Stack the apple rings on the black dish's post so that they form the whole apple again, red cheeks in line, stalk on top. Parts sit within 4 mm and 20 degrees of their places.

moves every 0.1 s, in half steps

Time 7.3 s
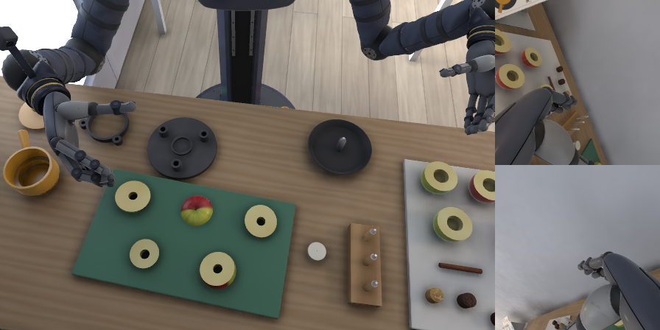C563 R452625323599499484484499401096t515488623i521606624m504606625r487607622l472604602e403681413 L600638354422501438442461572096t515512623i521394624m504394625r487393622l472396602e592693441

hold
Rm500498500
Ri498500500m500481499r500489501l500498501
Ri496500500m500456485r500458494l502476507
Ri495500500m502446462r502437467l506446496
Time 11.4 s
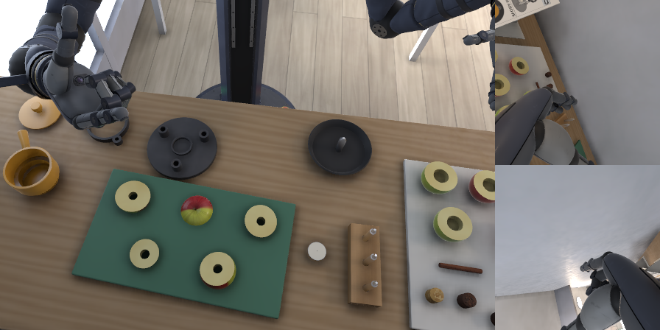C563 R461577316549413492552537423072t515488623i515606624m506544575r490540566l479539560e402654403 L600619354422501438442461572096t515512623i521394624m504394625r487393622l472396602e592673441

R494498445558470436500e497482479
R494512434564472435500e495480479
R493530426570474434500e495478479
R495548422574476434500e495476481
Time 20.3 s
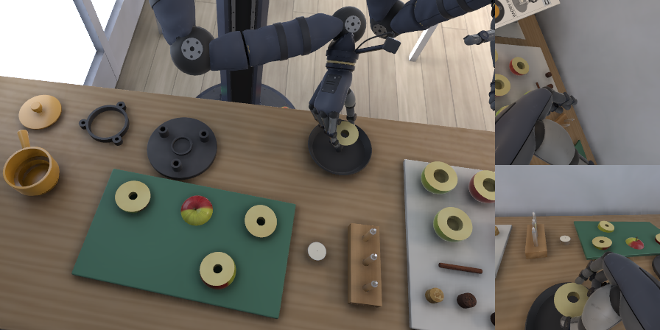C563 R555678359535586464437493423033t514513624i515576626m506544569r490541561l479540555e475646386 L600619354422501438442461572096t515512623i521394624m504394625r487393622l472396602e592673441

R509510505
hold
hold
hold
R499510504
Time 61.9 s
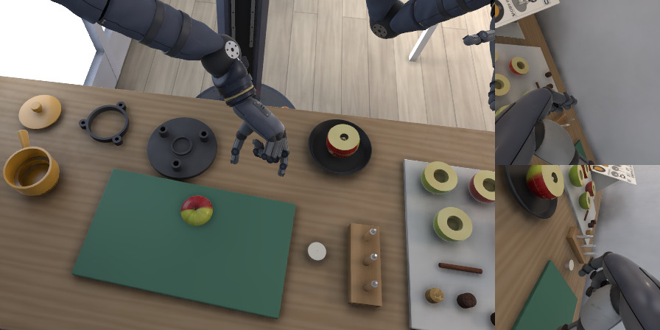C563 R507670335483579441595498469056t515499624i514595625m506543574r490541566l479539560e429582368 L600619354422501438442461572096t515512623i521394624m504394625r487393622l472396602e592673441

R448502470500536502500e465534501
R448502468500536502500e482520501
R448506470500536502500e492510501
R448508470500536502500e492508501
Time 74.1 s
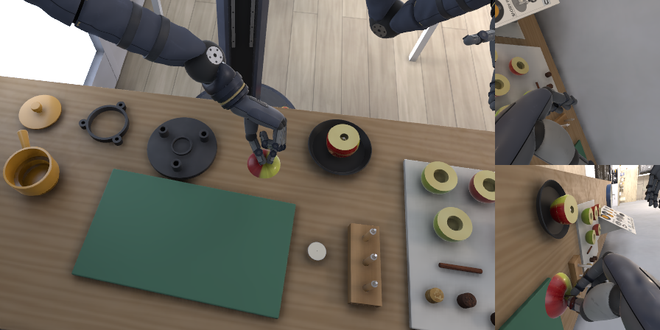C563 R513668339509576435599500514000t515539625i516555626m506544571r490540563l479539556e420584369 L600618354422501438442461572096t515512623i521394624m504394625r487393622l472396602e592673442

R541498524498464500500
R541498522498464500500
R539500522500464498500
R538502520500464498500
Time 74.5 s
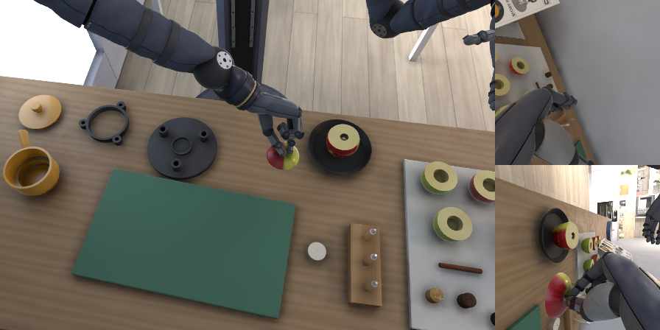C563 R523668344527575440591501541000t515539625i516555626m506544571r490540563l479539556e425583368 L600618354422501438442461572096t515512623i521394624m504394625r487393622l472396602e592673442

R540502520500464500500
R541502520500464500500
R543502521498464498500
R543502521498464498500
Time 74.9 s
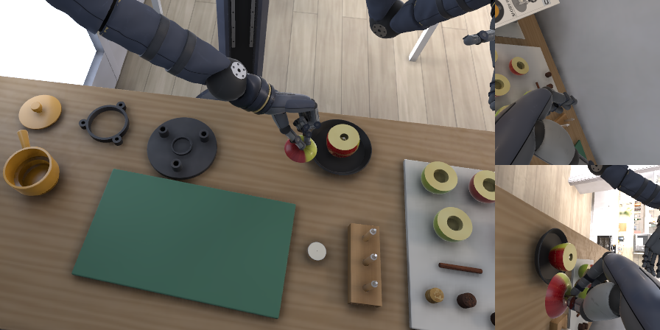C563 R533668349543574449576501565000t515539625i516555626m506544571r490540563l478539556e432584367 L600618354422501438442461572096t515512623i521394624m504394625r487393622l472396602e592673442

R542502518500464500500
R542502518500466500500
R543502521500466498500
R543504521500464498500
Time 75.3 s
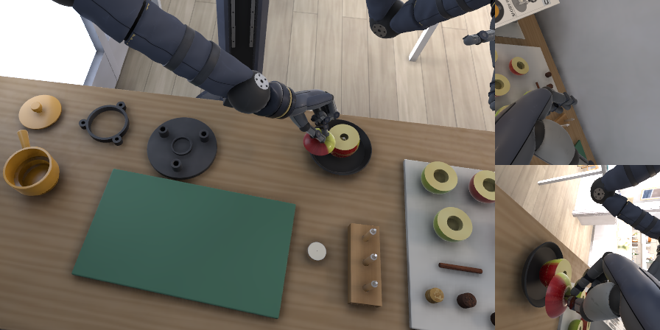C563 R543669354555574462556500583000t515539625i516555626m506544571r490540563l479539556e442586365 L600618354422501438442461572096t515512623i521394624m504394625r487393622l472396602e592672442

R541506520498464500500
R541508520498464500500
R540510518500466498500e547540499
R534510513500470498500e540544500
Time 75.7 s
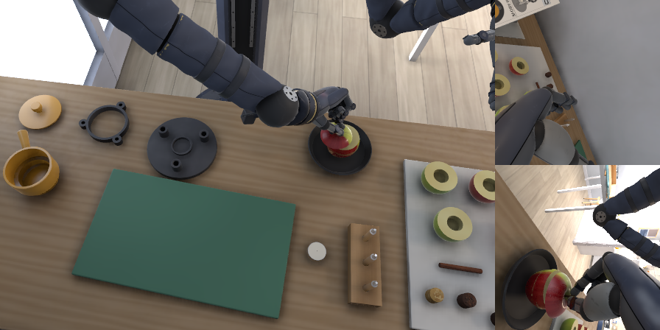C563 R553671359564573478531501595000t515539625i516555626m506544571r490540563l478539556e453592365 L600619354422501438442461572096t515512623i521394624m504394625r487393622l472396602e592673442

R525510510500478500500e530532502
R519508509500488500500e524524502
R509504505500494500500e512512502
Re502504500
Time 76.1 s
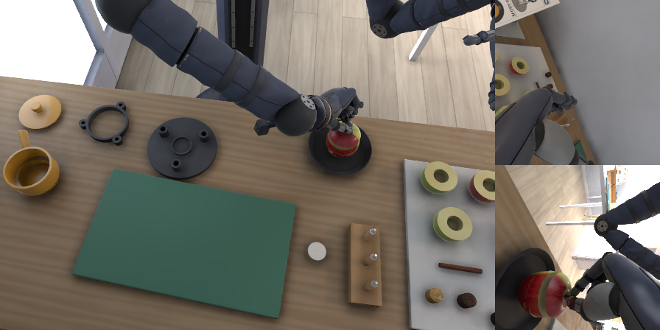C563 R557673361567573486520500598000t515539625i516555626m506544571r490540563l479539556e458598365 L600619354422501438442461572096t515512623i521394624m504394625r487393622l472396602e592673441

hold
hold
hold
hold
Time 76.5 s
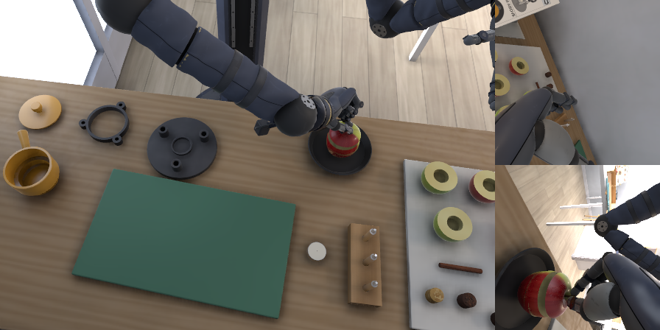C563 R557672361567573486520501598000t515539625i516555626m506544571r490540563l479539556e458598365 L600618354422501438442461572096t515512623i521394624m504394625r487393622l472396602e592672442

R500506498500498502500
R501514496500494502500e510520501
R502514498e504526501
R502510500e500518500
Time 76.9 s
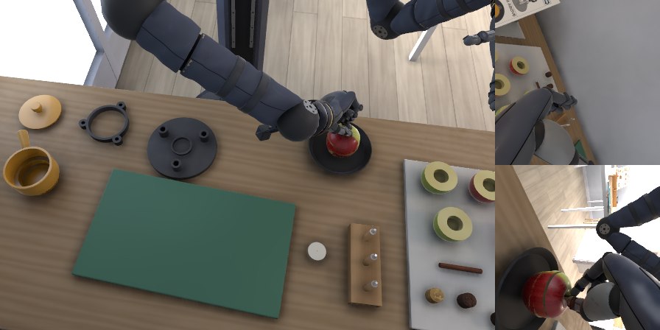C563 R558675361566574488517501599000t515539625i516555626m506544571r490540563l478539556e459601366 L600618354422501438442461572096t515512623i521394624m504394625r487393622l472396602e592673441

R500506500500500502500e502510500
Re502506500
hold
hold
R500502500t501503499i500497499
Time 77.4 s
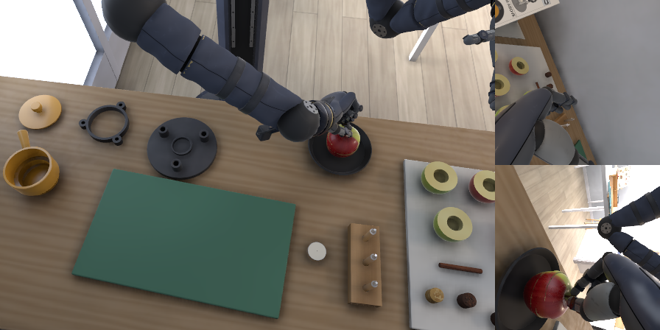C563 R558675361566574488517501599000t515539625i516555626m506544571r490540563l479539556e459602366 L600618354422501438442461572096t515512623i521394624m504394625r487393622l472396602e592673442

Rt500501500i500499500
R500504500t500499500i500501500
Rt500498500i500502500
Rt500497500i500504500
Rt500496500i499505500
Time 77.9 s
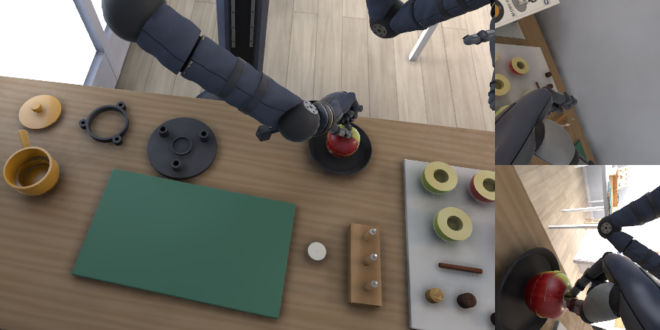C563 R558676361566574488517501599000t515537625i516556625m506544571r490540563l479539556e459602366 L600618354422501438442461572096t515512623i521394624m504394625r487393622l472396602e592673442

Rt500489500i499514500m500500502r500500502l500500501
R500502500t501479499i499525499l500500502
R500494500t501469498i499533498m500500502r500500502e496502499
R500480500t501471499i500526500m500500502r500500502l500500502e488502498
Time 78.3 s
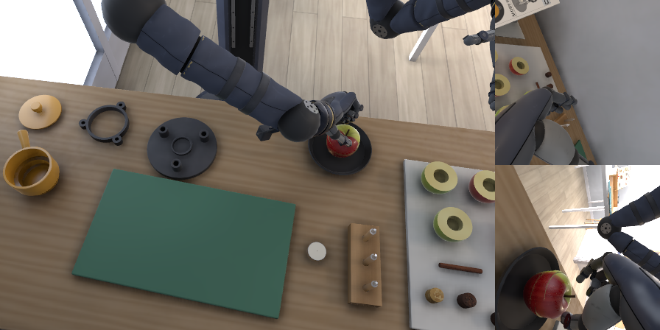C563 R558675361566575488517501599039t516511624i515586624m506544573r490540565l478539558e459603366 L600619354422501438442461572096t515512623i521394624m504394625r487393622l472396602e592673441

R498462502t499475500i500521501e480494497
R492446503t500482499i501512500l501500501e474478496
R472438512i500509499e458458496
R452436521t500496499e438446497
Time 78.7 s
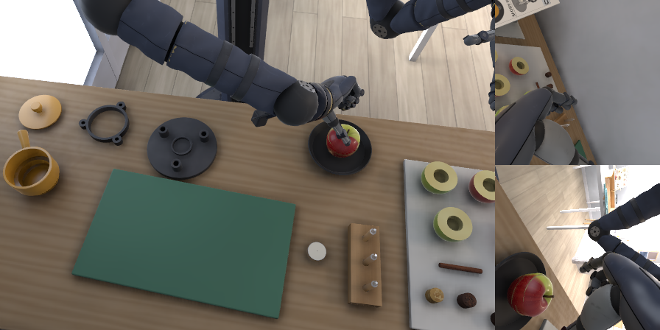C563 R553663362566575488517501599070t515489623i515604624m506544574r490540566l479539560e452598365 L600618354422501438442461572096t515512623i521394624m504394625r487393622l472396602e592673441

R437442527e429450500
R433454531e424456505
R444468524e445468506
R463480517e461478506
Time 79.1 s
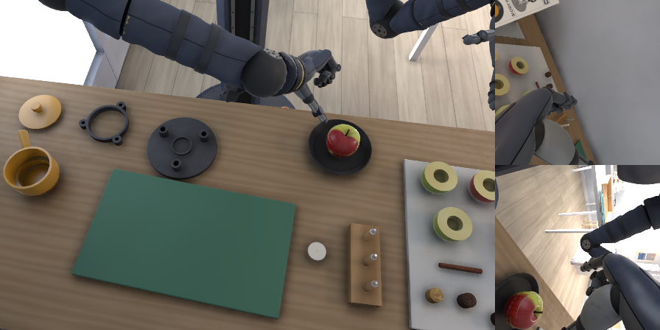C563 R540654368566574487517501599072t515488623i515606624m506544574r490540566l479539560e437588365 L599618354422501438442461572096t515512623i521394624m504394625r487393622l472396602e592673441

R483490508e481490503
Re494498501
hold
hold
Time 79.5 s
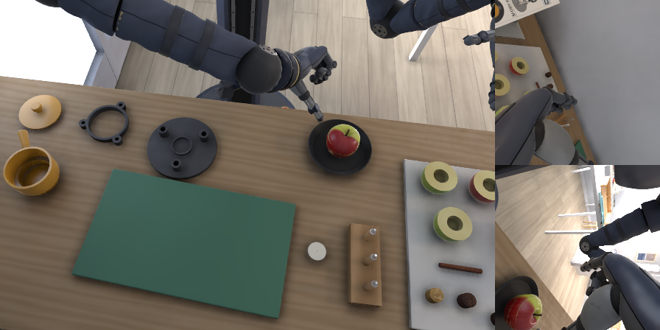C563 R539653369566574488517501599072t515488623i515606624m506544574r490540566l479539560e435586366 L600619354422501438442461572096t515512623i521394624m504394625r487393622l472396602e592673441

hold
hold
hold
hold
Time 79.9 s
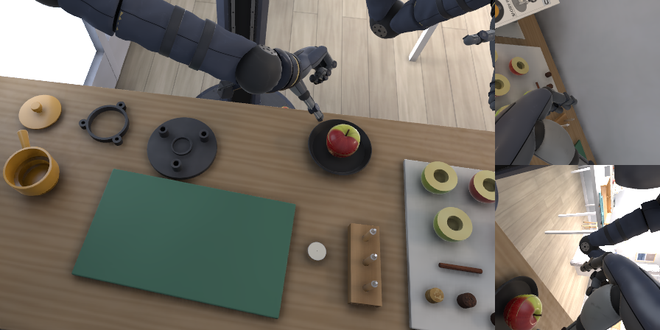C563 R539653369566574488517501599072t515488623i515606624m506544574r490540566l479539560e435587366 L600618354422501438442461572096t515512623i521394624m504394625r487393622l472396602e592673441

hold
hold
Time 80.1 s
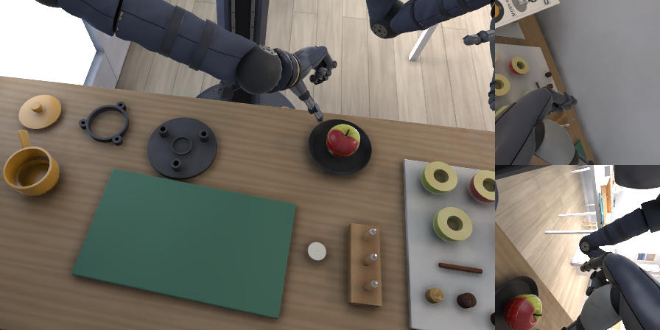C563 R539653369566574488517501599072t515488623i515606624m506544574r490540566l479539560e435587366 L600618354422501438442461572096t515512623i521394624m504394625r487393622l472396602e592673441

hold
hold
hold
hold
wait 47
done
